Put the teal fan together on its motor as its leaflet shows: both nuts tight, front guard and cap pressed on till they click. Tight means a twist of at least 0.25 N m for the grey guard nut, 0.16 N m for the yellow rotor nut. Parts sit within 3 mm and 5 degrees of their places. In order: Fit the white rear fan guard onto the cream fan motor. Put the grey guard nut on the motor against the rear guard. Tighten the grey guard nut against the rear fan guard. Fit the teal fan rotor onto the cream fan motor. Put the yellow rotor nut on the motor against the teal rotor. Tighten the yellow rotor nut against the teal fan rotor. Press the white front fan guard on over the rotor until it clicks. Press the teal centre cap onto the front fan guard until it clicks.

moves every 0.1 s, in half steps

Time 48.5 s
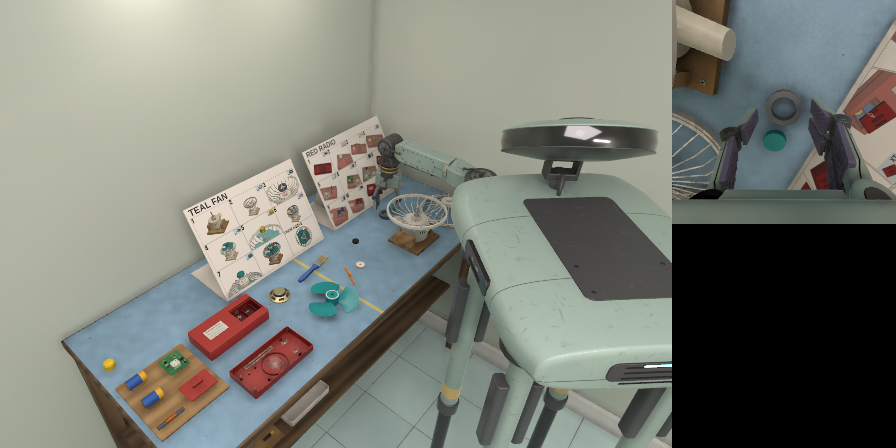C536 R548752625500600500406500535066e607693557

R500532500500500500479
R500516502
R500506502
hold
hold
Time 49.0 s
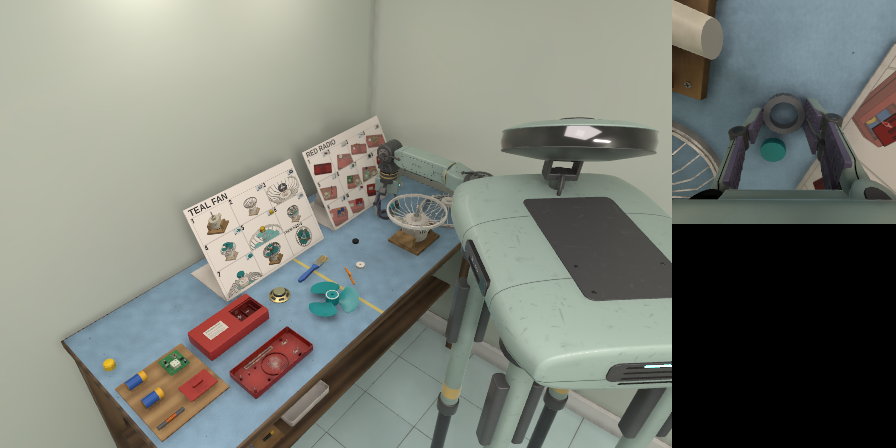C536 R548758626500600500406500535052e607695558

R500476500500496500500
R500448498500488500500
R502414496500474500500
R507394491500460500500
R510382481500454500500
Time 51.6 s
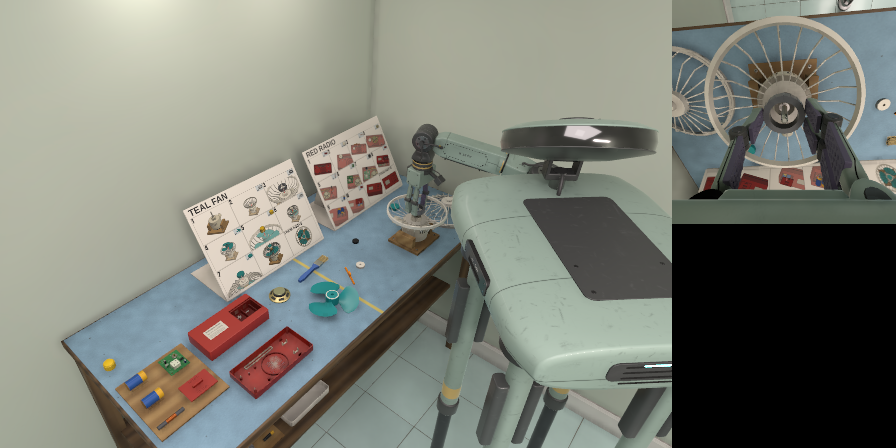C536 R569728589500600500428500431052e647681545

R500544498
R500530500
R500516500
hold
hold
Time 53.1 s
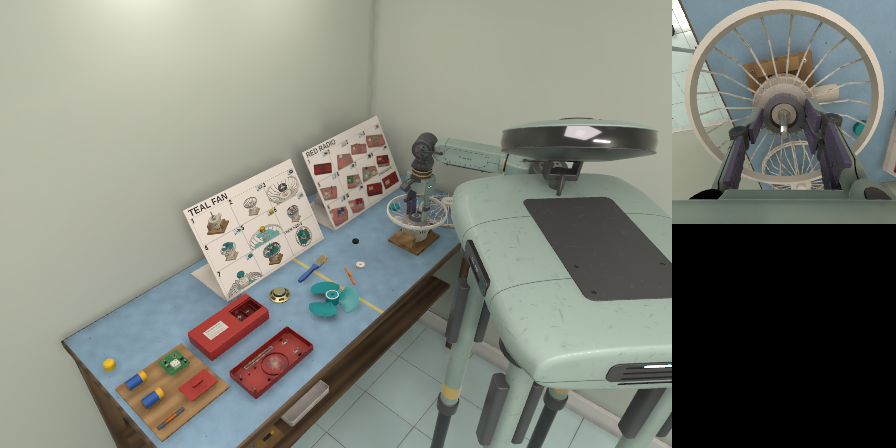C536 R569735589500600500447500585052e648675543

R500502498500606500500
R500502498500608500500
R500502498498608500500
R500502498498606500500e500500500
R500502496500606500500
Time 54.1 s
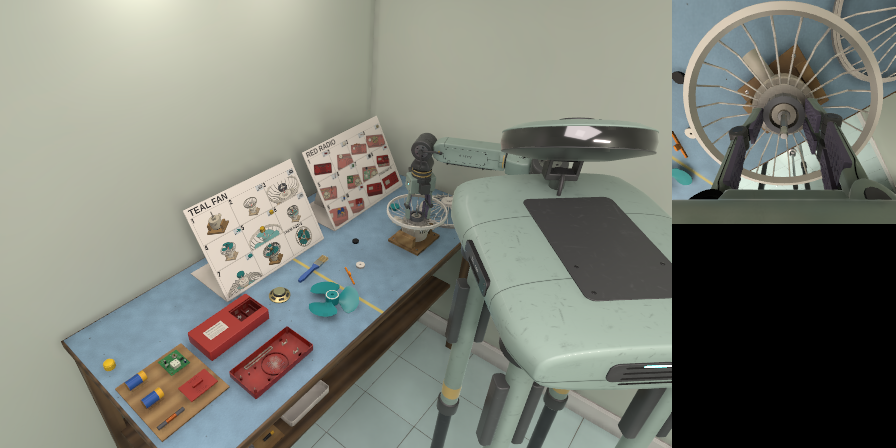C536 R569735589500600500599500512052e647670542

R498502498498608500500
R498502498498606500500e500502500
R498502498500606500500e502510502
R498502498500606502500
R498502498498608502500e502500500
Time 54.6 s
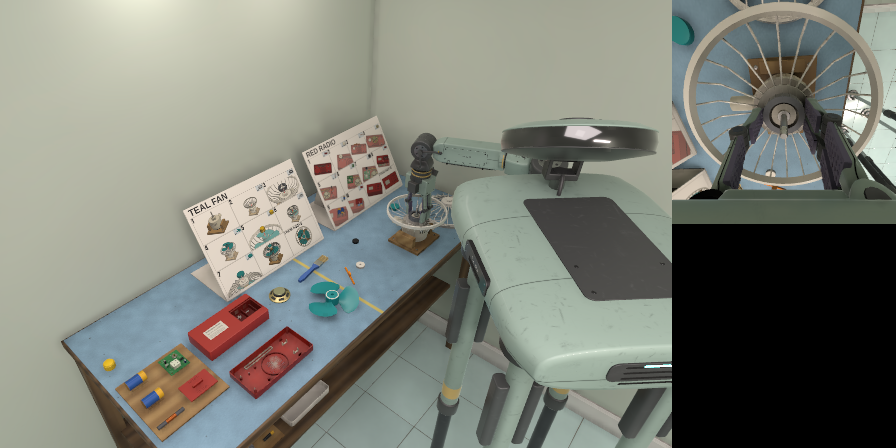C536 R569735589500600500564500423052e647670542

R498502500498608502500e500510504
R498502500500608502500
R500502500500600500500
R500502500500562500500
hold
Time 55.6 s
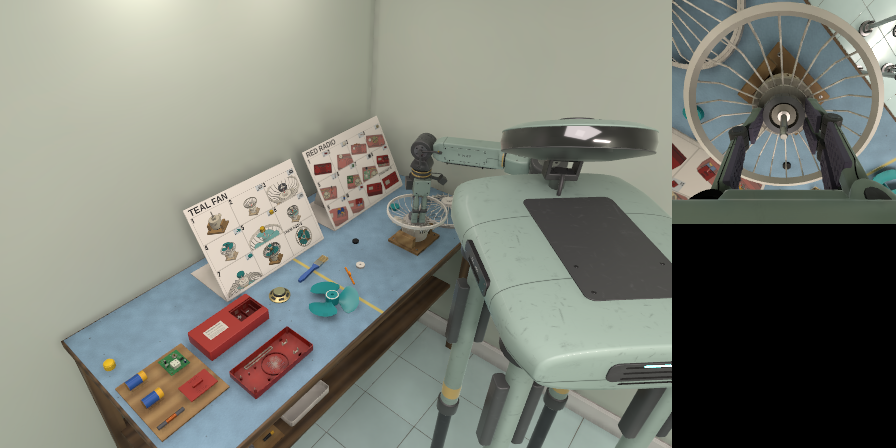C536 R569735589500600500502500400052e646668542

R502500500500392500500e509536509
R500498500500390500500
R500500500500392500500
R500500500500392500500
R500500500500394500500
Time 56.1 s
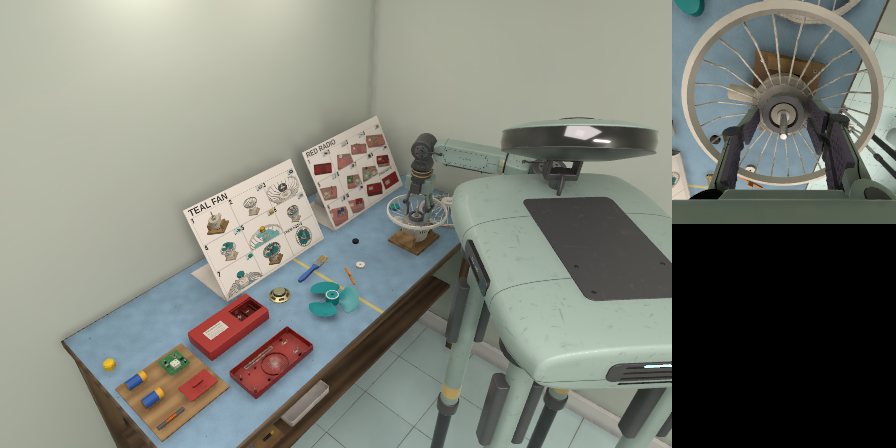C536 R569735589500600500591500458062e648676544

R500500502500394500500
R500502500500394500500
R500500500500392500500
R500500500500394500500
R500500500500392500500
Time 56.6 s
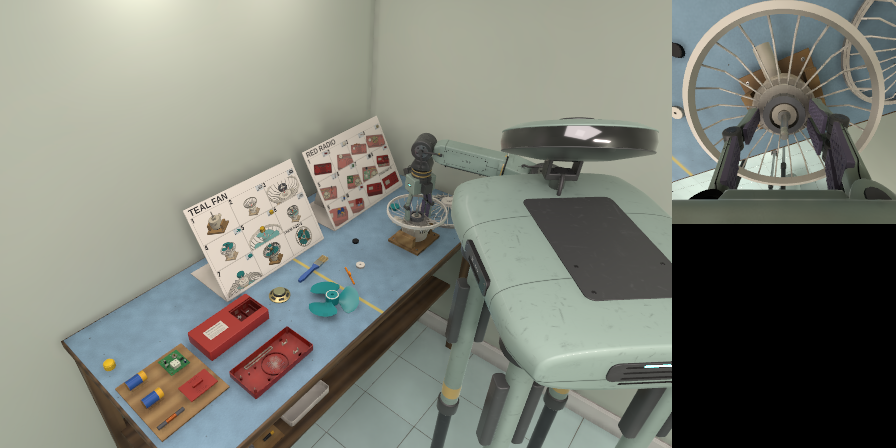C536 R569735589500600500585500553062e648681545

R500500500500392500500
R500500500500394500500
R500500500500394500500
R500500500500394500500
R498500500500394500500e500524504
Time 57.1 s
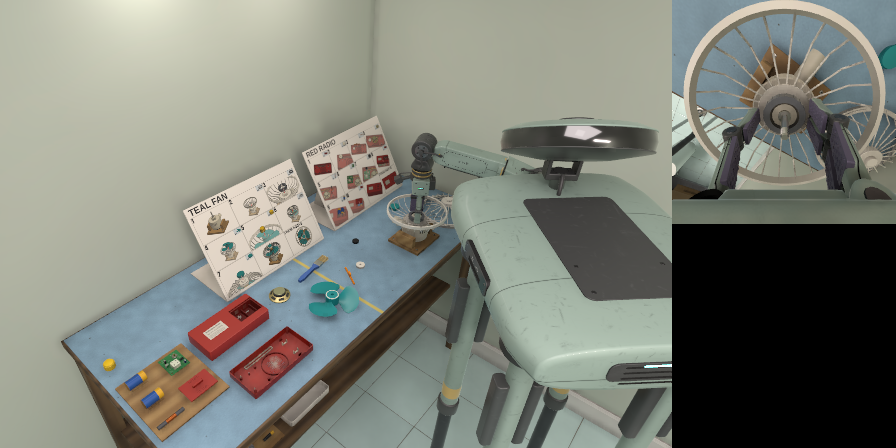C536 R569735589500600500500500600062e648685546

R498500500500392500500
R500502500500394500500
R500500500500394500500
R500500500500392500500
R500500500500392500500e502492498
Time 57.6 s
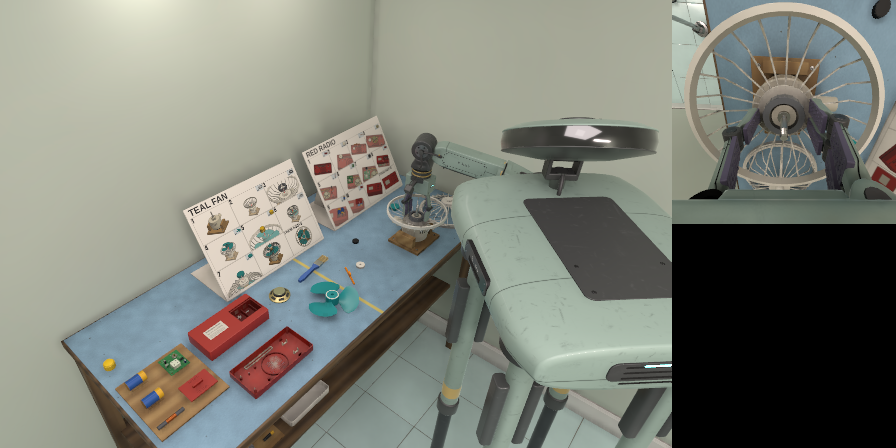C536 R569735589500600500416500554062e648690547

R500500500500392500500e502478496
R500500500500394500500
R500500500500394500500
R500500500500394500500
R500500500502394500500
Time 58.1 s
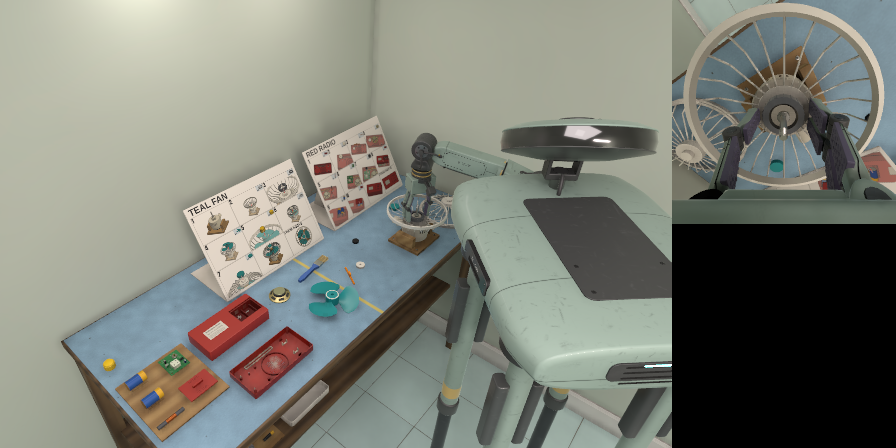C536 R569735589500600500409500459062e648689547

R500500500502408500484
R500500500500480500500
R500500500498562500500
R500500500500600500500
R500502498500606500500
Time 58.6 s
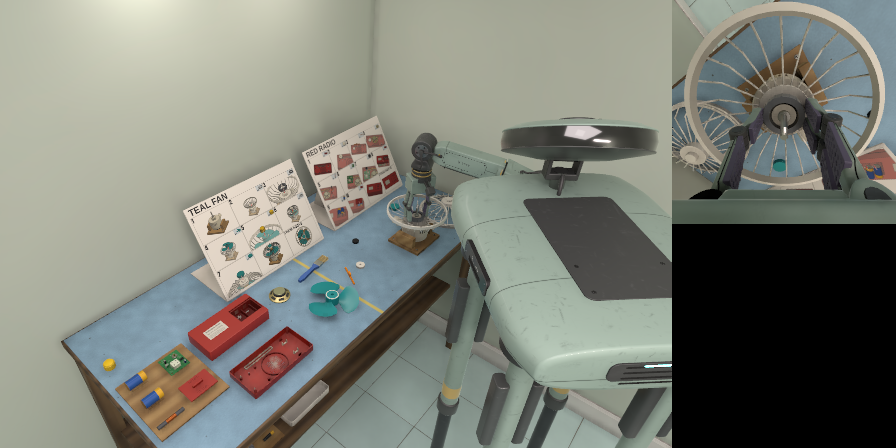C536 R569735589500600500402500482052e648688546

R500502498500610500500
R500502498500608500492
R500502498498608500500
R500502498498608500500e502494498
R500502498500610500500
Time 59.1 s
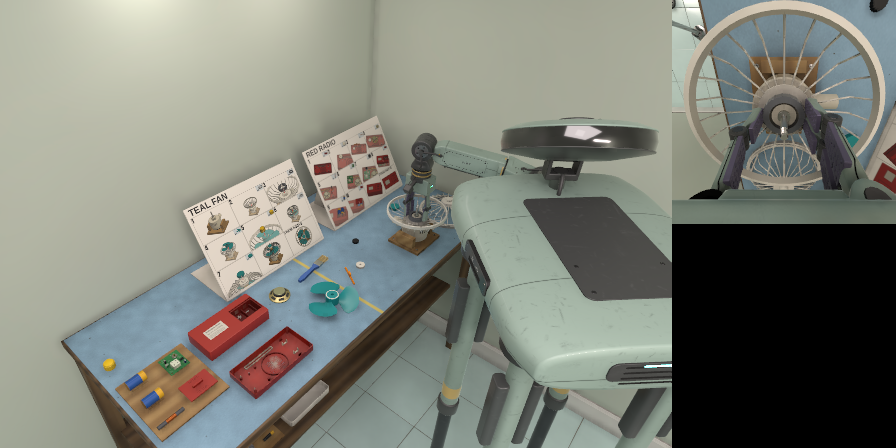C536 R569735589500600500425500566052e648685546

R500502498500610500500
R500502498500608500500
R500502498500608500500
R500502498500608500500
R500502498500606500500
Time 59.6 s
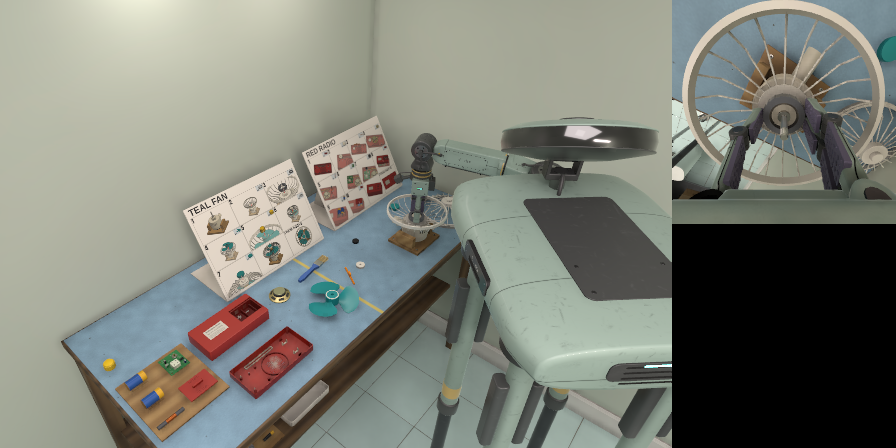C536 R569735589500600500527500596052e648680545

R500502498500606500500
R500502498500608500500
R500502498500606500500
R500502500500610500500
R500502500500608500500
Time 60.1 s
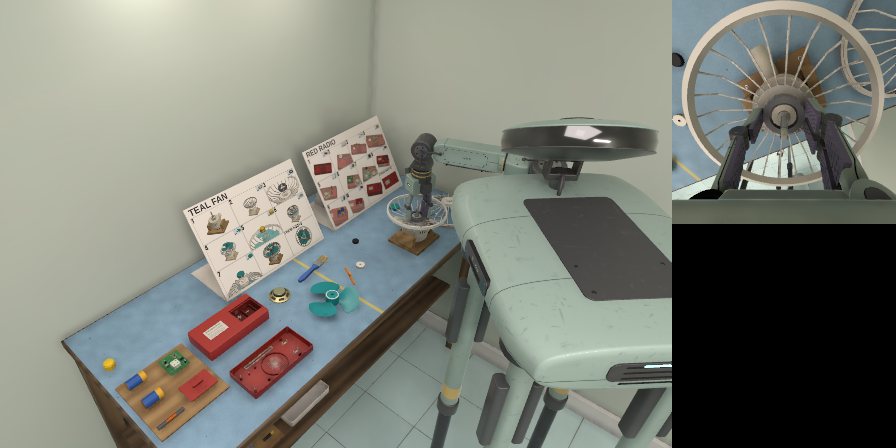C536 R569735589500600500596500528052e647674543

R500502498500606502500
R500502498500608500500
R500502498500606500500e500500500
R500502498500608502500e504510502
R500502500498606500500
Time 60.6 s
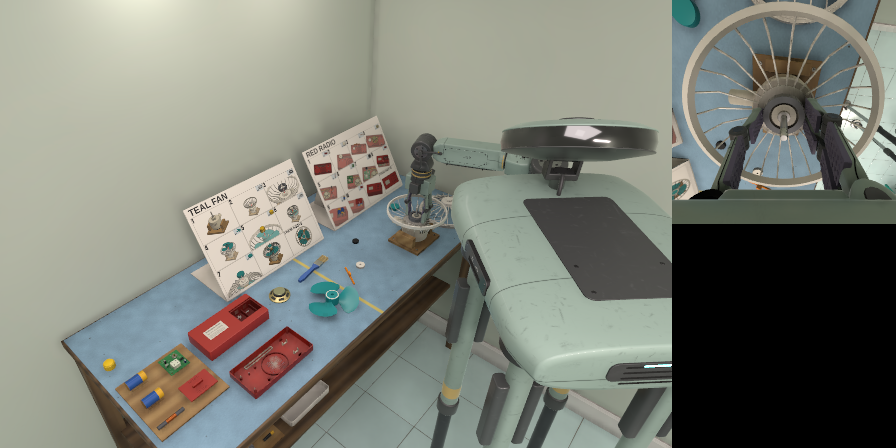C536 R569735589500600500575500434052e647671542

R500502498498608500500e500500500
R500500498500608502500e506512501
R500500498500608500500
R500500498500598500500
R500500498500562500500
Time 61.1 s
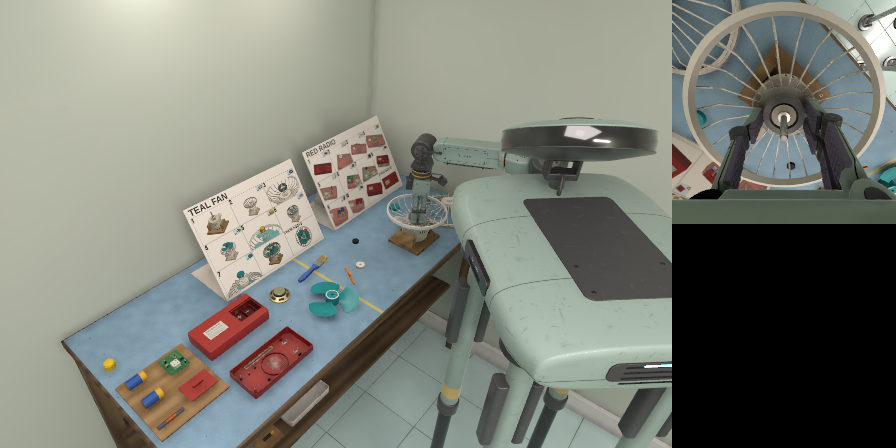C536 R569735589500600500490500401052e646668542

hold
hold
hold
R500500500500500500500
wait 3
R500500500500454500515
R498500500500410500510
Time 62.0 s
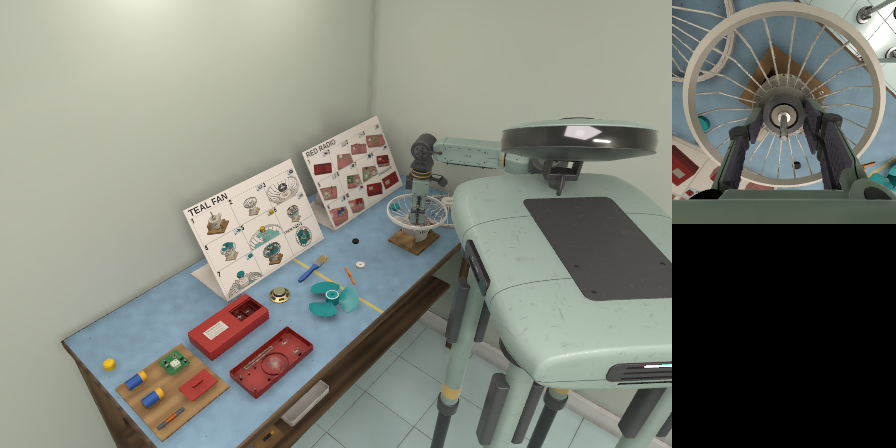C536 R569735589500600500498500400053e646668542

R500500500500392500500
R500500500500392500500
R500500500500394500500
R500500500500392500500
R500500500500394500500
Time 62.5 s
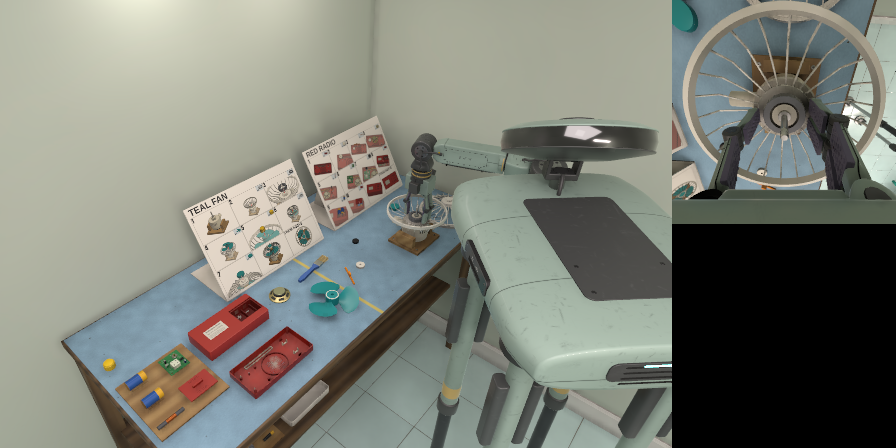C536 R569735589500600500578500438062e648675543

R500502500500394500500
R500500500500394500500
R500500500500392500500e503526506
R500500500500392500500
R500500500500392500500
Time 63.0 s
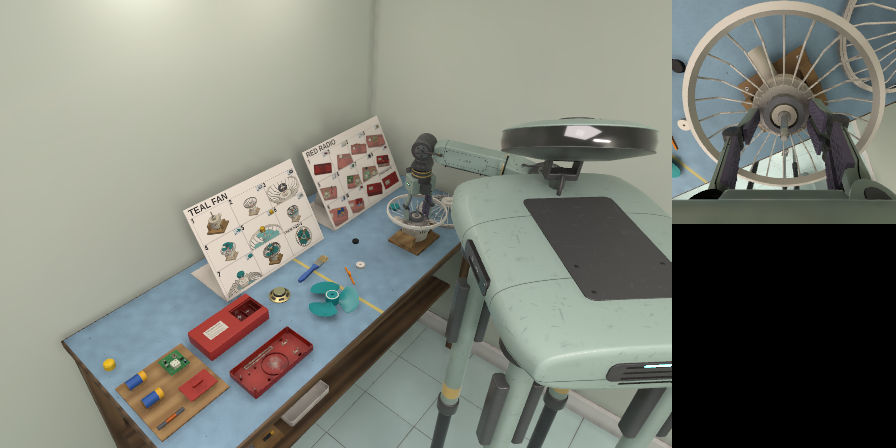C536 R569735589500600500591500542062e648681545

R500500500500392500500
R498500500502392500500
R498502500502392500500
R500500500500394500500
R500500500500394500500
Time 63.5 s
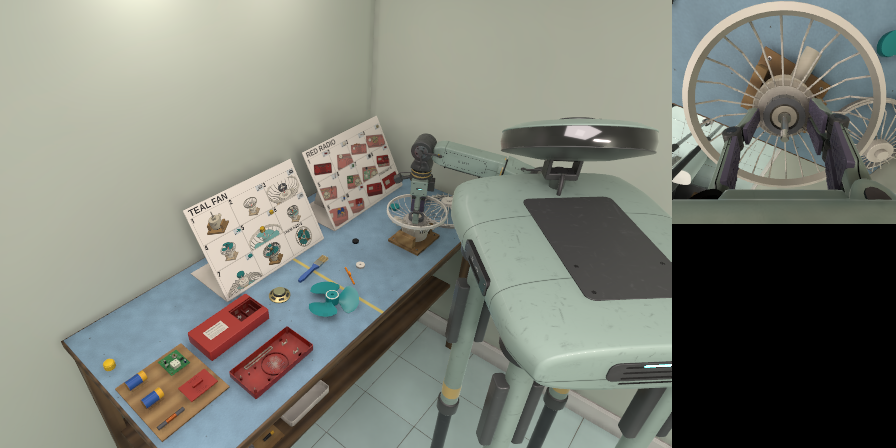C536 R569735589500600500513500599062e648685546

R500500500500392500500
R500500500500390500500
R500500500500392500500e498522504
R500502500500394500500
R500502500500394500500
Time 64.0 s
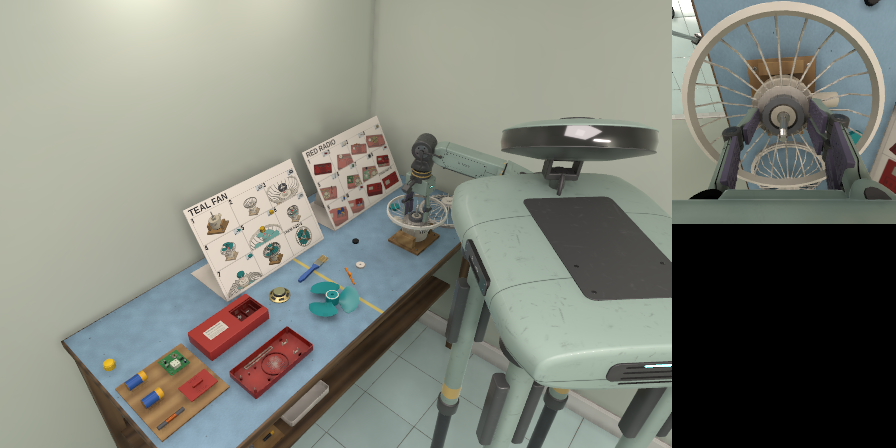C536 R569736589499600500423500564062e648690547

R500500500500392500500e502492498
R500500500502392500500e502478496
R500500500502394500500
R500498500500394500500
R500500500500390500500
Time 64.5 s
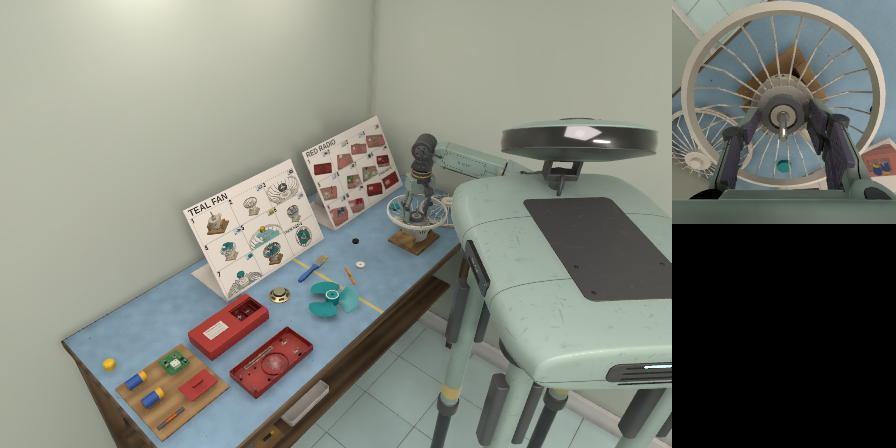C536 R569736589499600500402499478062e648689546

R500500500500408500484
R500500500500482498500
R500502500500564500500
R500502500500602500500
R498502498500608500500
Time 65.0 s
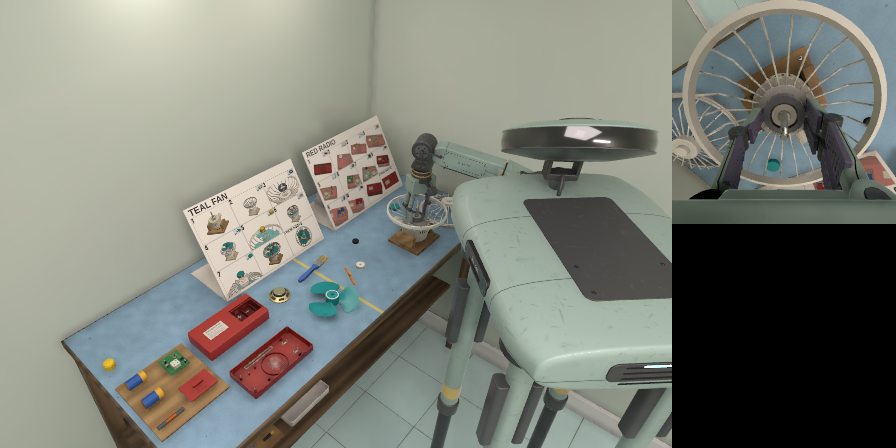C536 R569736589500600500404500472053e648688546

R498502498500610500500
R498500498500608500500
R498500498498606500492
R498500498500608500500
R498500498500608500500
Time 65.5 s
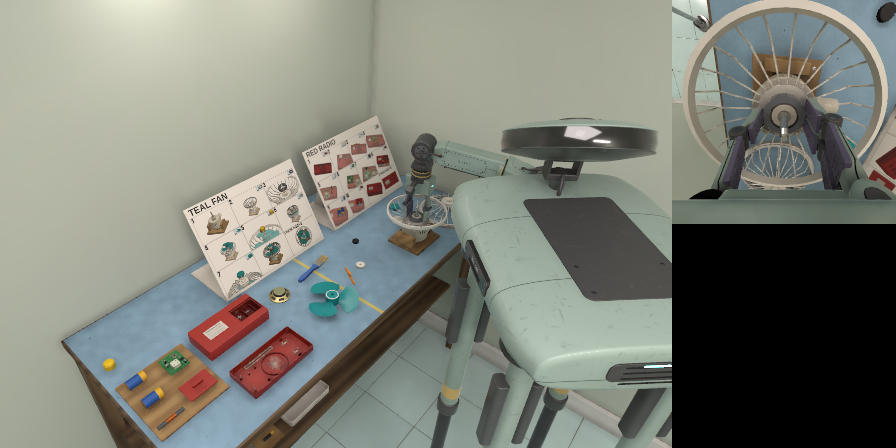C536 R569736589500600500419500559052e648684546

R498500498500608502500
R498500500500608502500
R498500500500608500500
R498500500500610500500e500490498
R498500500500610500500
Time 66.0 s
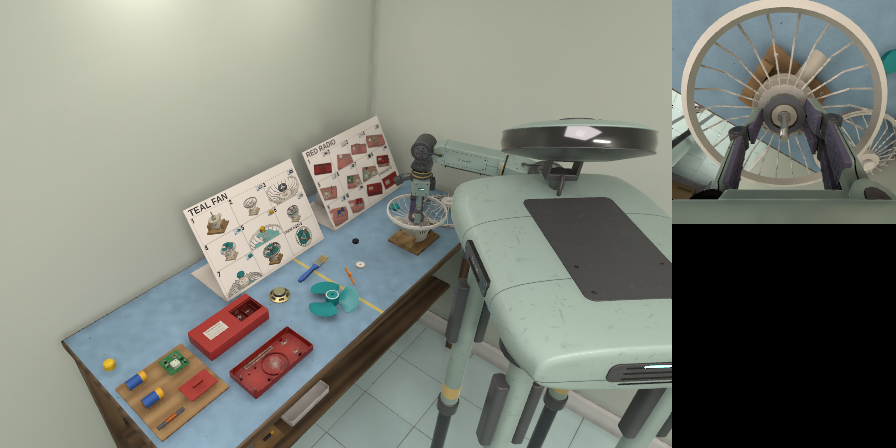C536 R569736589500600500518500598052e648679545

R498500500500608502500
R498500500500606502500
R498500500500608500500
R498500500500606500500
R498500500500606500500
